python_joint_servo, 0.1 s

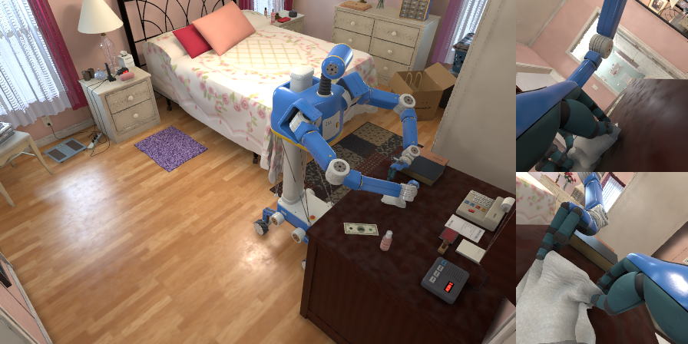R joints 67 32 -64 56 130 -62 -72, 628 13 874, -11 32 -94, 0 95 32, 0, tips 16 40 123, 21 56 125, 5 55 124. L joints 58 58 -81 97 0 32 58, 516 17 874, 12 -65 -75, 3 76 -65, 0, tips 13 -39 125, 17 -52 126, 6 -45 62. Torso joints 574. Base. Camera 1011 -1387 2121, -55 51 -66, 69 72 -2
right.servo_j([1.168, 0.552, -1.124, 0.972, 2.271, -1.077, -1.263])
right.gripper.move(0.000)
right.move_thumb(0.016, 0.040, 0.123)
right.move_index(0.021, 0.056, 0.125)
right.move_middle(0.005, 0.055, 0.124)
left.servo_j([1.019, 1.014, -1.420, 1.700, -0.004, 0.555, 1.020])
left.gripper.move(0.000)
left.move_thumb(0.013, -0.039, 0.125)
left.move_index(0.017, -0.052, 0.126)
left.move_middle(0.006, -0.045, 0.062)
torso.move(0.574)
base.move(0.000, 0.000, 0.000)

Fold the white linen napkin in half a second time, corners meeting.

right.servo_j([1.185, 0.552, -1.146, 0.981, 2.248, -1.072, -1.231])
right.move_thumb(0.016, 0.051, 0.119)
right.move_index(0.020, 0.047, 0.121)
right.move_middle(0.004, 0.053, 0.123)
left.servo_j([1.017, 1.011, -1.420, 1.693, -0.004, 0.559, 1.019])
left.move_thumb(0.016, -0.059, 0.118)
left.move_index(0.020, -0.033, 0.118)
left.move_middle(0.006, -0.045, 0.063)
